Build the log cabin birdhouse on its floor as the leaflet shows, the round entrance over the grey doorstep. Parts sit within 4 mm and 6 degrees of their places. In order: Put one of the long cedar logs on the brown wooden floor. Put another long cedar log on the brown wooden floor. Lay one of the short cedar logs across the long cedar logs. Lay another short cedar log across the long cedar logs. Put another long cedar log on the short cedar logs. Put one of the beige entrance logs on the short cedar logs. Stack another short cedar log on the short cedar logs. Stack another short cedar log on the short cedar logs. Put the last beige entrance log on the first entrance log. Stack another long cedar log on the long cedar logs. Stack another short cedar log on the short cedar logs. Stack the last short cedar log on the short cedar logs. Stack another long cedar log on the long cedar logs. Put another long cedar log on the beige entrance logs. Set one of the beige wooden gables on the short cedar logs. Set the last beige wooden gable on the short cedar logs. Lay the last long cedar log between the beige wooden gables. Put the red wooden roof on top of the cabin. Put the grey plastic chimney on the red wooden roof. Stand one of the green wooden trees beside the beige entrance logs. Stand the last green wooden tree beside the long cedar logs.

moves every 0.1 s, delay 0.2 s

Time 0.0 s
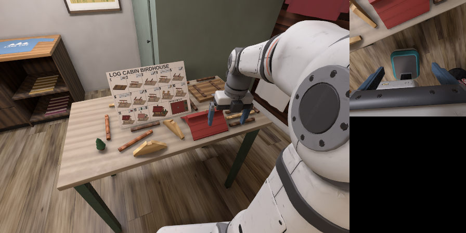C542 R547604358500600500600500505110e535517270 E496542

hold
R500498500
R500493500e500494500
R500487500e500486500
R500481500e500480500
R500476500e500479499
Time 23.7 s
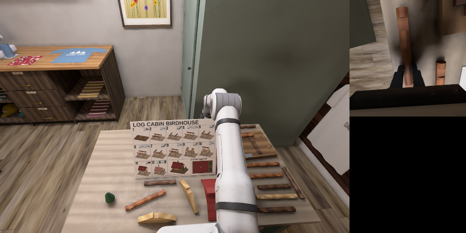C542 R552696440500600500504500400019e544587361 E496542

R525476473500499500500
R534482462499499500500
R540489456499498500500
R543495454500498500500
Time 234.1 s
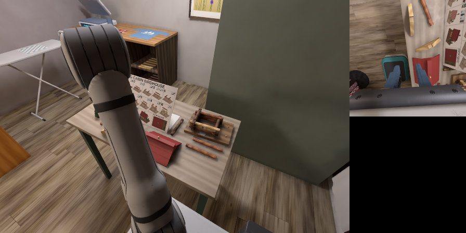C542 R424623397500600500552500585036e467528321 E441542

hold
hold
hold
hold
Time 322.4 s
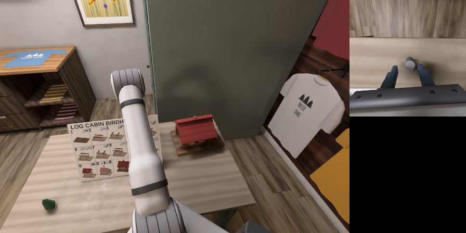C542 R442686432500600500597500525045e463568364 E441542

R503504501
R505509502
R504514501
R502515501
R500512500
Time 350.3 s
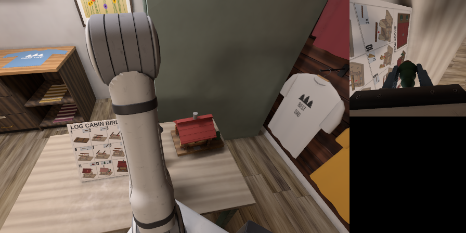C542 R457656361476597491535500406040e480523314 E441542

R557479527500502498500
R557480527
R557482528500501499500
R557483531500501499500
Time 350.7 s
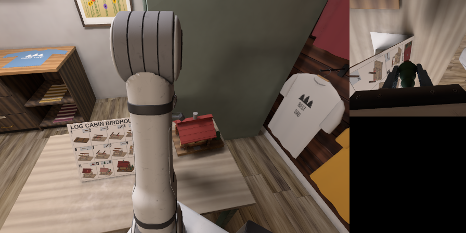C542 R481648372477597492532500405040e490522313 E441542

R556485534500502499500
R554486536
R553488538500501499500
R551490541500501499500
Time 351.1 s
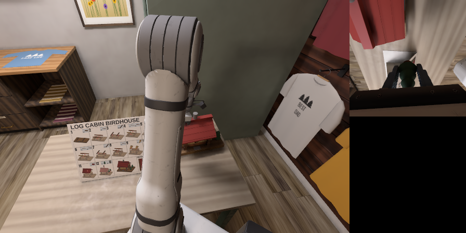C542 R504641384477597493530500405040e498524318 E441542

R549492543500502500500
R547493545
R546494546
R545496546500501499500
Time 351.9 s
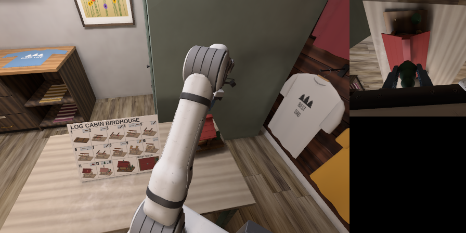C542 R544635419477597493527500404040e518544343 E441542

R523527524
R518535518500501499500
R512545511501501499500
R507553507501501500500
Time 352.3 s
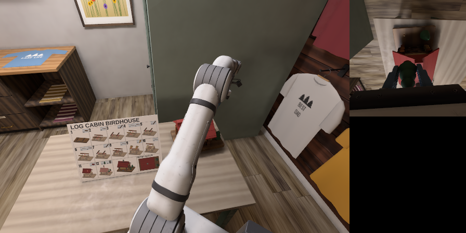C542 R556644430476597493526499403040e527560353 E441542

R503559503501501500500
R501560501500501500500
R500552500500501500500
R500542501
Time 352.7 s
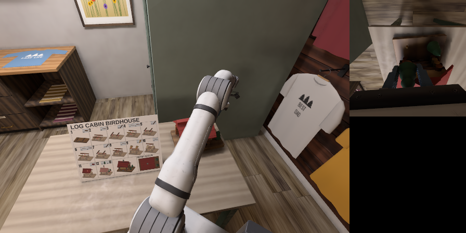C542 R558667432476597494525500403040e531573359 E441542

R500529501
R500518501
R500508500
hold
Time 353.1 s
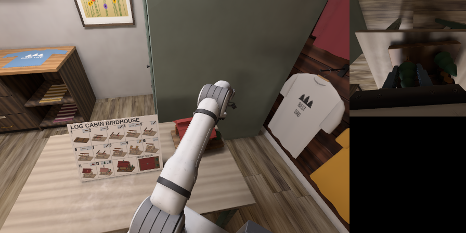C542 R559683433476597494524500403040e533583363 E441542

hold
R499500500500501500500
hold
hold
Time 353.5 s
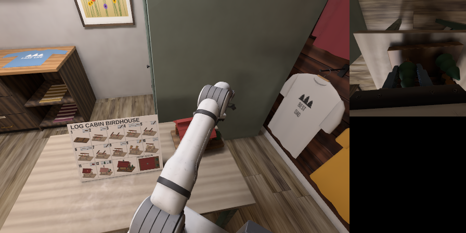C542 R559684433476597494524500403040e534584364 E441542

hold
R501501500
R502502499
R502504499
R501505499
R500506499
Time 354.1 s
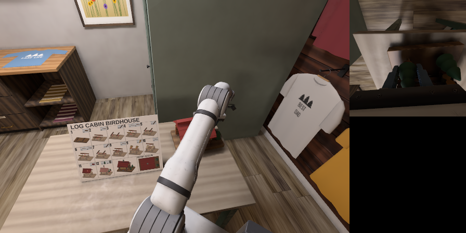C542 R559685433476597494523500403040e534584364 E441542

R500506499
R500506500
R500506500
R500506500
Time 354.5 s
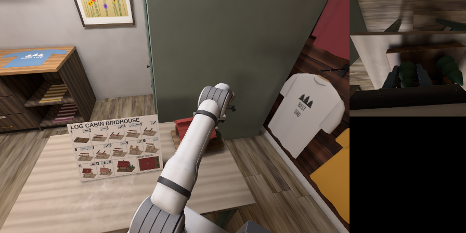C542 R559687433476597494523500403040e534585364 E441542

R500505500
R500503500
hold
hold
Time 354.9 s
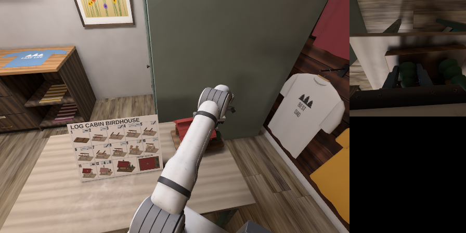C542 R559689433476597494523500403040e534587364 E441542

R500500500
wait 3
R500500500500500500514
R500500500500500500509
hold
hold
R500498500500500500506
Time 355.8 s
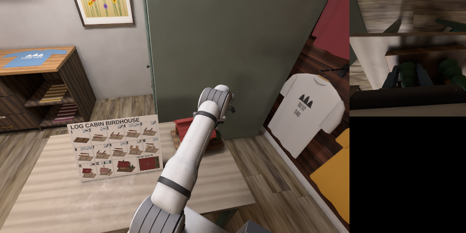C542 R559689433476597494523500403045e534587364 E441542

R500492500
R500480500
R500464500
R499452500
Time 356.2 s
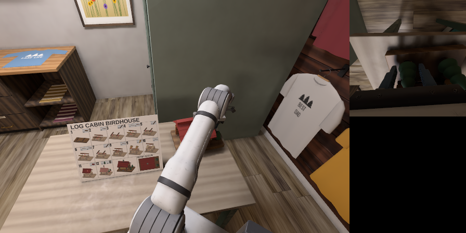C542 R559688433476597494523500403054e534586364 E441542

R499444500
R499442500
R500441500
R501442501
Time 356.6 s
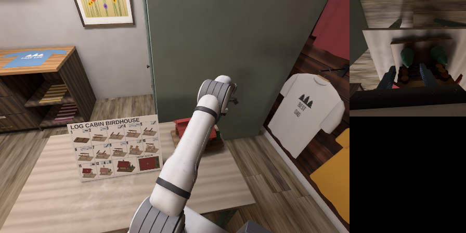C542 R559670433476597495523500403055e532576361 E441542

R501444501
R501449501
R500458500
R500468500
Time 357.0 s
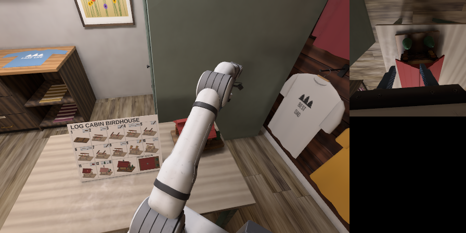C542 R559646433477597495523500403055e530566356 E441542

R500479500
R500487501
hold
hold
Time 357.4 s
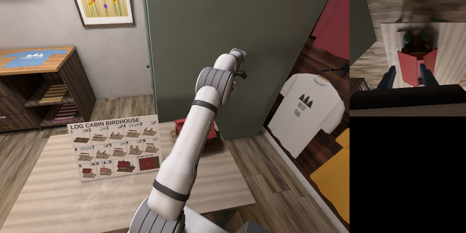C542 R559631433476597495523500403055e529563355 E441542

hold
hold
hold
hold
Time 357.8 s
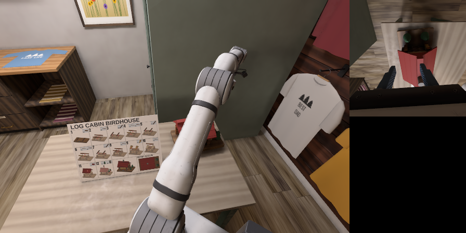C542 R559630433476597494523500403055e529563355 E441542

hold
hold
hold
hold
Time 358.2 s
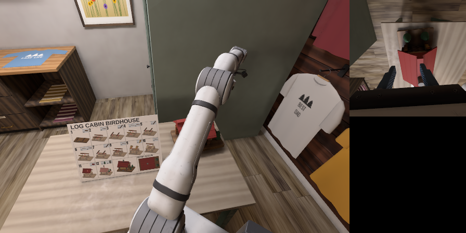C542 R559630433476597494523500403055e529564355 E441542

hold
hold
hold
hold
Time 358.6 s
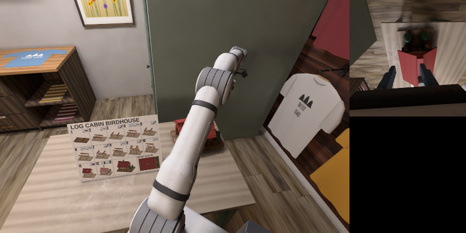C542 R559630433476597494523500403055e529564355 E441542

done
